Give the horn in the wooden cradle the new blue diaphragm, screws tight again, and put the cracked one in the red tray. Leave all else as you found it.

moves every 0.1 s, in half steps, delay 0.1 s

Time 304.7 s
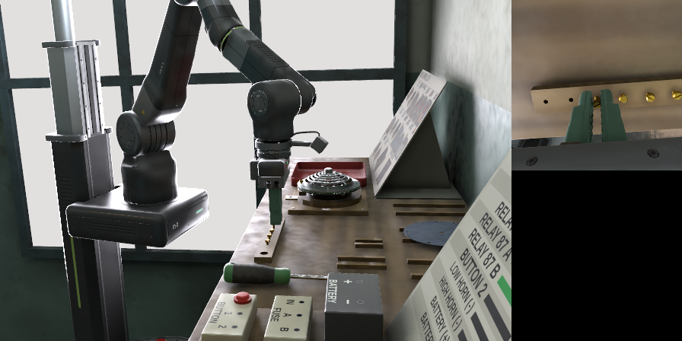C513 R506589513500600500484500401007e469472574

hold
R499500502
hold
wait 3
R501502503
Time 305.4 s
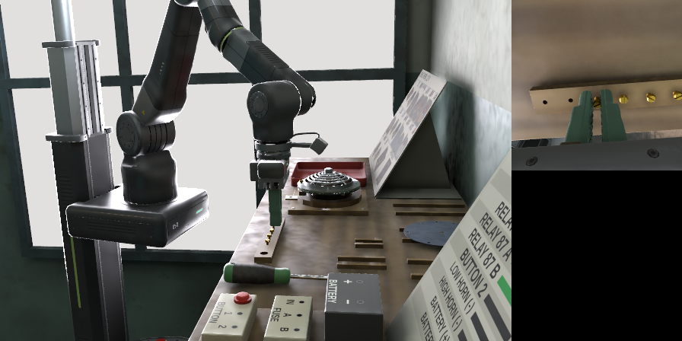C513 R506590513500600500484500401007e469472574

R501504503500500500514
R499502502500500500511
hold
hold
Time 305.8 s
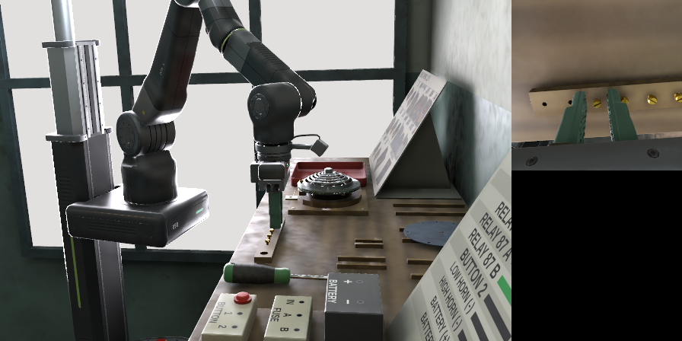C513 R506591513500600500484500401021e470472573

hold
hold
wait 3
R499488502
R502474508500504500500
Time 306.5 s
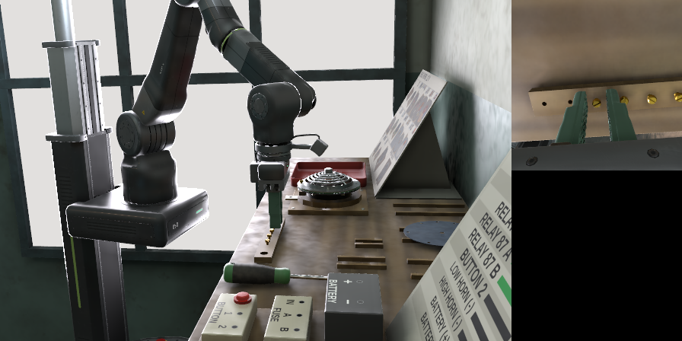C513 R506590513500600500484500401018e469472574

R512458535500518500500
R526448564500534500500
R533448589500544500500
R539458602500548500500
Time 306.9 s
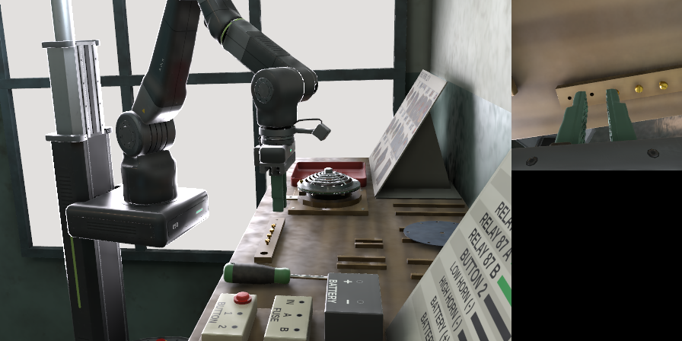C513 R510581522500600500467500406018e466465584

R541470609500550500500
R543482610500550500500
R543490610500550500500
R544494608501550498500
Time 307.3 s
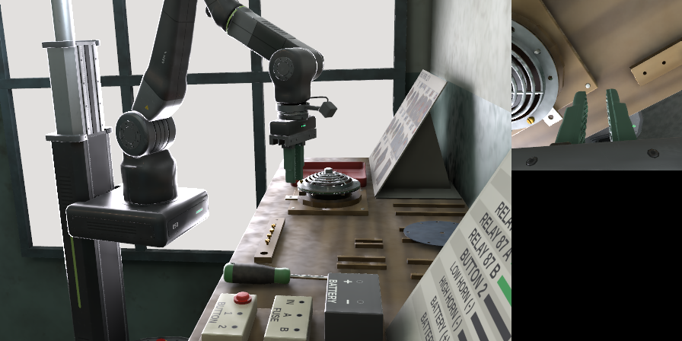C513 R519575546500600499434499425018e465461598

R544498608501552498500
R542500605501552498500
R535504590503544499500
R525508569503530499500
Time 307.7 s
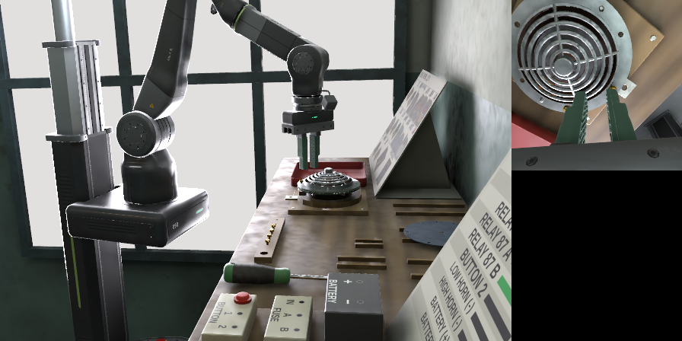C513 R529575569500600499410499456018e466460607

R514510536501516498500
R503510509
hold
hold
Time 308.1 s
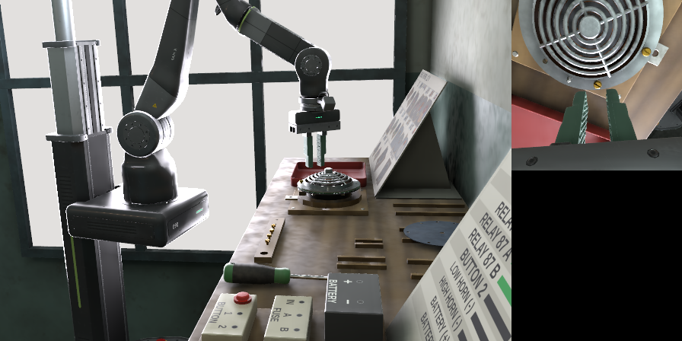C513 R532577576500600499406500466018e467460609

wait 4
R498500499
hold
hold
hold
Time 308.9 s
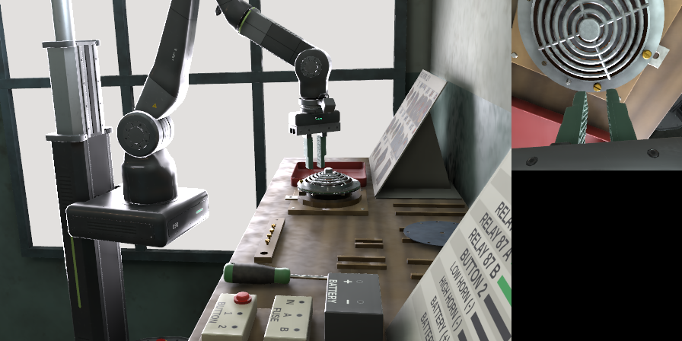C513 R532577575500600500406500465018e467460608

R496510499
R496520499
R497520501
R497516501500500500481
R497508501
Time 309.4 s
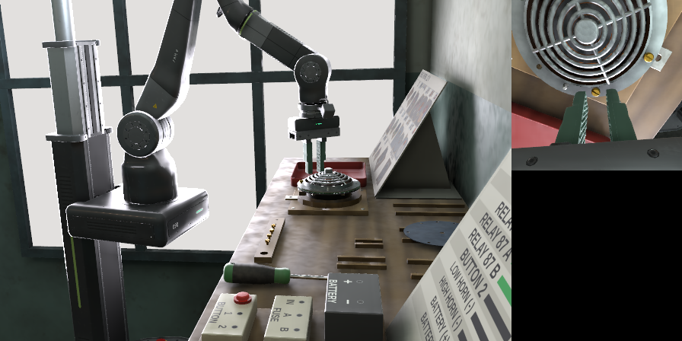C513 R531581575500600500406500465018e470461608

hold
hold
hold
hold
R499494502
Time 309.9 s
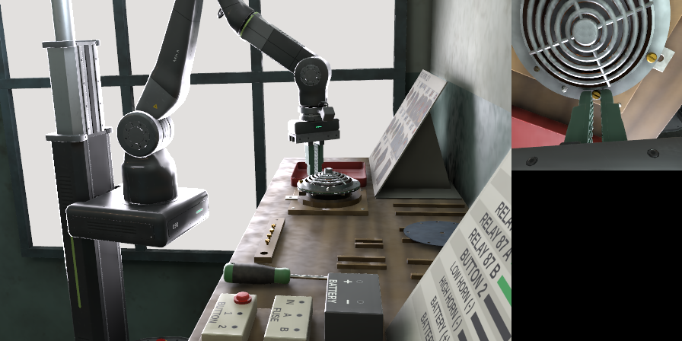C513 R531582575500600500406500465008e470461608

R499488502
R497484501
R498484499
R498490499
